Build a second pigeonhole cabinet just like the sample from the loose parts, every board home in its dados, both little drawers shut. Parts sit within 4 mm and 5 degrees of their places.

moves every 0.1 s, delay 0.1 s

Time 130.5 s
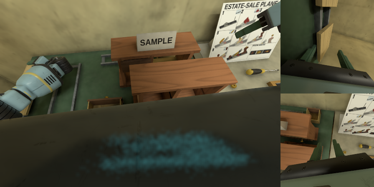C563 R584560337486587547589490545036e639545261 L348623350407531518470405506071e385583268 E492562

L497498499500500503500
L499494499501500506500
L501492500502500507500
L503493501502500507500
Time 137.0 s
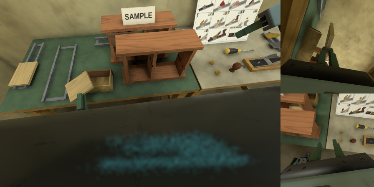C563 R584560337486587547589490545036e640545260 L434611302477487597478404482011e375594235 E492562

L557493493507511509500e527520514
L557494496505510510500e529518516
L559495498504510510500e531517518
L558497501503510510500e532515518
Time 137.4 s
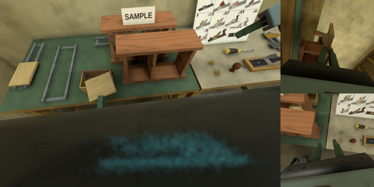C563 R584560337486587547589490545036e640545260 L459608299496475597488404475011e386603241 E492562

L558498503502509510500e533513518
L557499506501509509500e534511519
L554499507500508508500e533508518
L543500506500507507500e527505514
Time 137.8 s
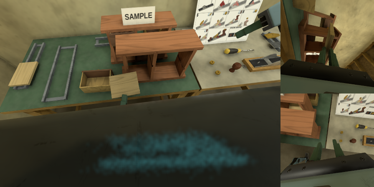C563 R584560337486587547589490545036e640545260 L484607300513473595498404473011e401609249 E492562

L531500504500505505500e519502510
L516501502
hold
hold
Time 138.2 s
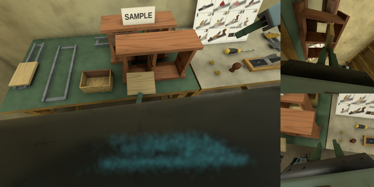C563 R584560337486587547589490545036e640545260 L498607302522474594503404473011e410611253 E492562

hold
hold
hold
hold
L501497510
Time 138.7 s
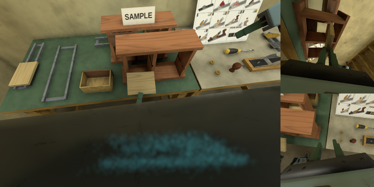C563 R584560337486587547589490545036e640545260 L498607302522474594503404473011e410611253 E492562

L502494519500500499500
L501494518
L500498509
L499500503500500499500
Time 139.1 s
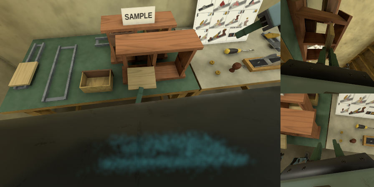C563 R584560337486587547589490545036e640545260 L498606308522474594502404473011e410610256 E492562

L499501501
L498502501500500498500
L498502501501500498500
L499500501501499498500
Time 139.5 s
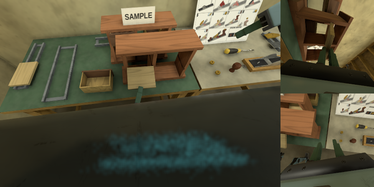C563 R584560337486587547589490545036e640545260 L498606309521474594500404473011e410610256 E492562

L501500501500497498500
L502500501499497498500
L502500501499497500500
L501501501499498502500
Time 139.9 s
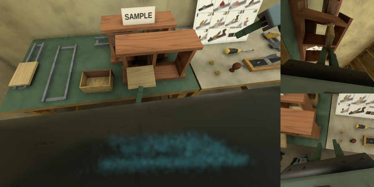C563 R584560337486587547589490545036e640545260 L498606309518473595499404473011e412611255 E492562

L500501500498499503500
L499498500496500502500
L500495500493500500500e497498503
L501492500490500499500
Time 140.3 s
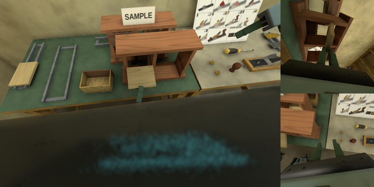C563 R584560337486587547589490545036e640545260 L498606310517478596503403477011e412611255 E492562

L501491500489500498500
L500491501491500498500
L500492503492500498500
L500494504494500499500
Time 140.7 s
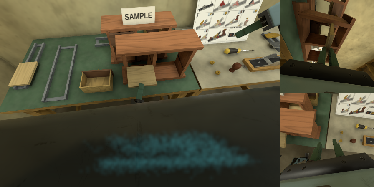C563 R584560337486587547589490545036e640545260 L498602310517493598501400493011e412611256 E492562

L500496504497500499500
hold
L500498501
hold
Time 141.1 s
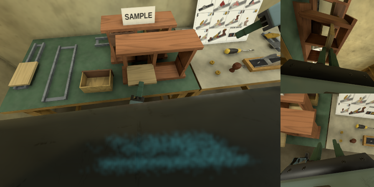C563 R584560337486587547589490545036e640545260 L498601311517497599500400497011e413610256 E492562

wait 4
L500499501
hold
hold
hold
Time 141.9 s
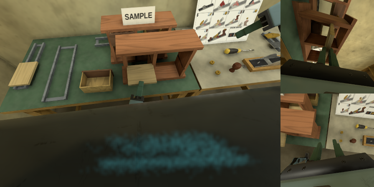C563 R584560337486587547589490545036e640545260 L498601311517498599500400497011e413610257 E492562

L499499506500500499500
L498498512499500499500
L497498519
L497499525e497491513
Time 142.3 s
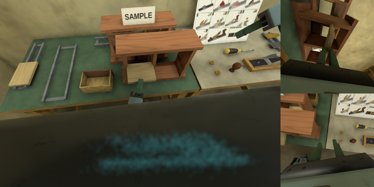C563 R584560337486587547589490545036e640545260 L498600315517499599499400499011e412609258 E492562

L497499529
L497500529
L497499527
L497500524
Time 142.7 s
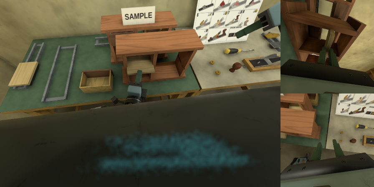C563 R584560337486587547589490545036e640545260 L497600326517499599499400499011e411606262 E492562

L498500518
L499500511
L499500507
L500500505
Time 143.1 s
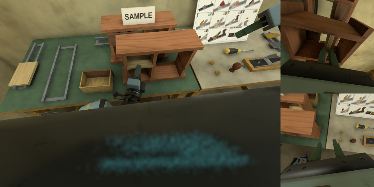C563 R584560337486587547589490545036e640545260 L496600333517499599499400499011e411604265 E492562

hold
L500500501
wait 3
L500500501500500500519
hold
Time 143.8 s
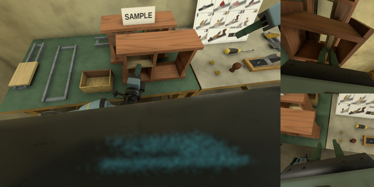C563 R584560337486587547589490545036e640545260 L496600334517499599499400499011e411604265 E492562

hold
hold
L499500493e497499500
L497501482
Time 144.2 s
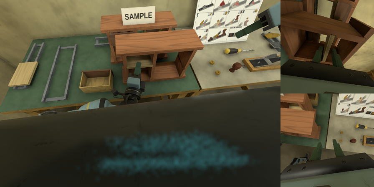C563 R584560337486587547589490545036e640545260 L496600334517499599499400499030e411604265 E492562

L495501476
L495501475
L496499482
L499500492
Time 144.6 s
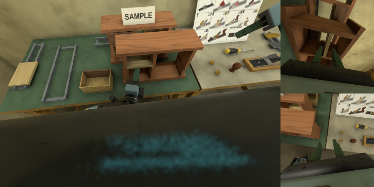C563 R584560337486587547589490545036e640545260 L494600325517499599499400499030e409605262 E492562

hold
hold
hold
L500500499
E503498
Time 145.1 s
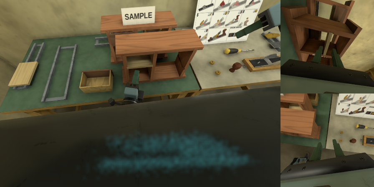C563 R584560337486587547589490545036e640545260 L494600323517499599499400499030e408606260 E492562

L500500500 E518489
E541474
E559462
E559463
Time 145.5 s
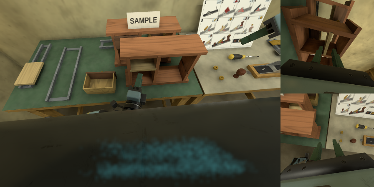C561 R590561330489587548592490539036e641545250 L500601322523499597499400499030e410607265 E496560

E540475
hold
hold
hold
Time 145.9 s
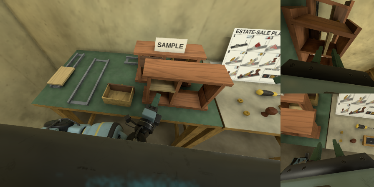C554 R608563308499587549598490520036e642548219 L518604318542499591499400499030e419609280 E508553

hold
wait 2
L487500505498495500504
L471500511497490500510e489499498
L457500517496485499500e483498497
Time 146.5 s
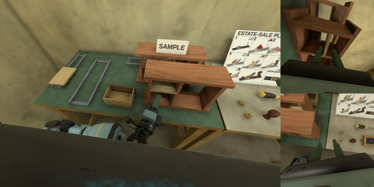C553 R609563307499587549598490519036e642548218 L516604319540500592499400500034e419610280 E508553

L449500522495482499505e481498495
L445501523494480499500e480497494
L444501523494480499504e481496495
L445501524495481498500e481496495
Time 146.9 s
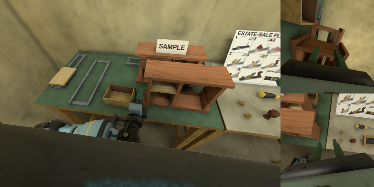C553 R609563307499587549598490519036e642548218 L496604328516506598497400507045e411608279 E508553

L446502524495481498504e481495496
L446502524495482499500e482493498
L446503524495482499504e482492498
L446505524495483498500e482492498
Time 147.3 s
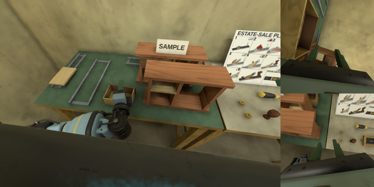C553 R609563307499587549598490519036e642548218 L472604338489514598492401513053e402606277 E508553

L447504525496484498503e483491499
L448506524496484498500e484491499
L448505524496484498504e486490499
L448506524496485498500e486490499
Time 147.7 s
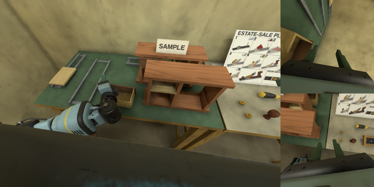C553 R609563307499587549598490519036e642548218 L449606348466521592486402517060e394602276 E508553

L448508523496485498504e488491499
L449509522496485499500e490492500
L449509522496486499503e492492502
L449510522496486499500e495493503
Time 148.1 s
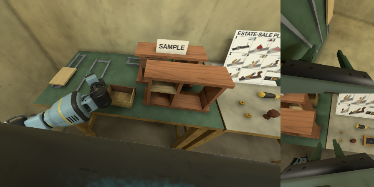C553 R609563307499587550598490519036e642548218 L426610359447527580479404518068e389598276 E508553

L449510521496485500500e499494505
L450512521497484501500e503495508
L451515521497484501500
L452516521498483501500
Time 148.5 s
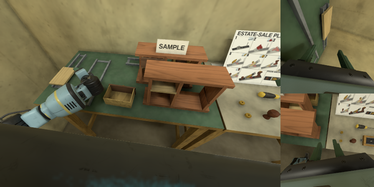C553 R609563307500587549598490519036e642548218 L403615368430530565475405518071e388595278 E508553

L455516521498483501500
L465514516498487501500
L475510511499491500500
L488506506500495500500
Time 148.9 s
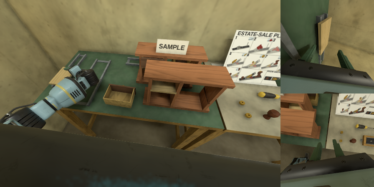C553 R609563307500587549598490519036e642548218 L384621376416531545473405515071e394594284 E508553

hold
hold
hold
L500500500
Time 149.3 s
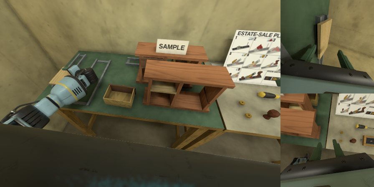C553 R609563307499587549598490519036e642548218 L381623378414531541472405514071e397594286 E508553

hold
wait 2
L493505503
L487510506500501501500
L485509507
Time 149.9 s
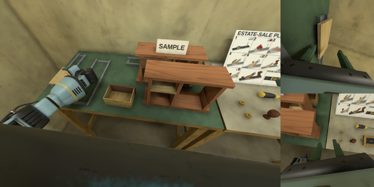C553 R609563307499587549598490519036e642548218 L380623378415531542472405514071e397594286 E508553

L487506506
L489503505
L492502504
L495500502
